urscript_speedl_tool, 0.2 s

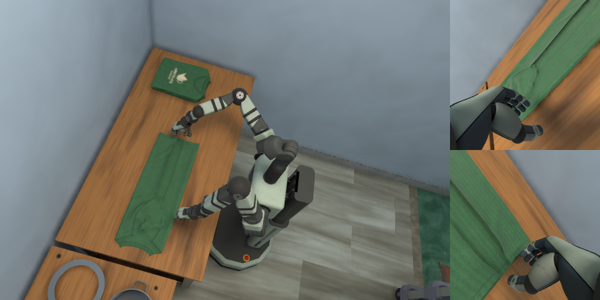R -8 1596 946, 22 98 -3, -96 22 20, 37, tips 13 14 104, 17 64 105, 4 64 105, -10 65 102. L 54 1577 457, 14 99 -3, 97 -14 -20, 38, tips 13 -14 105, 18 -65 105, 3 -64 106, -10 -65 102. Base. Camera 1693, 14 87 47, 99 -16 0

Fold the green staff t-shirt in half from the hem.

speedl(in_tool([-0.003, 0.001, 0.001, 0.00, 0.00, 0.00]), a=5) # right
rq_move(136) # right
set_thumb([0.000, 0.000, 0.000]) # right
set_index([0.000, 0.000, 0.000]) # right
set_middle([0.000, 0.000, 0.000]) # right
set_ring([0.000, 0.000, 0.000]) # right
speedl(in_tool([0.003, 0.000, -0.001, 0.00, 0.00, 0.00]), a=5) # left
rq_move(134) # left
set_thumb([0.000, 0.000, 0.000]) # left
set_index([0.000, 0.000, 0.000]) # left
set_middle([0.000, 0.000, 0.000]) # left
set_ring([0.000, 0.000, 0.000]) # left
set_base([-0.011, -0.157, 0.18])
